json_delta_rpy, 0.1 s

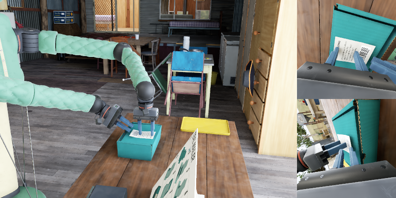R 807 334 106, 76 41 -50, -44 -25 -86, 18. L 880 372 89, 3 1 -100, -88 -48 -3, 47. Base. Camera 1682 -549 646, -62 72 -30, 76 65 1

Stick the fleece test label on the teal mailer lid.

{"right": {"position": {"x": -1.8, "y": -10.3, "z": 6.1}, "rotation": {"roll": 0.0, "pitch": 0.6, "yaw": 0.0}}, "left": {"position": {"x": -6.9, "y": -3.4, "z": -0.4}}}
